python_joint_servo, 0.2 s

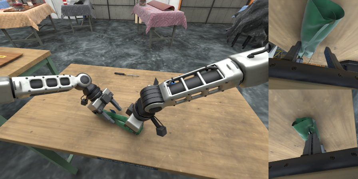R joints 96 18 -117 113 71 -49 41, 369 26 902, 16 30 -94, -89 46 0, 1. L joints 77 43 -103 86 125 -56 -84, 432 107 876, -20 -61 -77, 95 -32 0, 66. Torso joints 448. Base. Camera 123 4 1327, 73 3 -68, 5 -100 0
right.servo_j([1.670, 0.314, -2.038, 1.974, 1.233, -0.852, 0.707])
right.gripper.move(0.001)
left.servo_j([1.348, 0.748, -1.796, 1.497, 2.188, -0.977, -1.474])
left.gripper.move(0.066)
torso.move(0.448)
base.move(0.000, 0.000, 0.000)

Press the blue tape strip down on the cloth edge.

right.servo_j([1.676, 0.320, -2.037, 1.968, 1.254, -0.846, 0.670])
right.gripper.move(0.003)
left.servo_j([1.348, 0.750, -1.796, 1.498, 2.188, -0.977, -1.474])
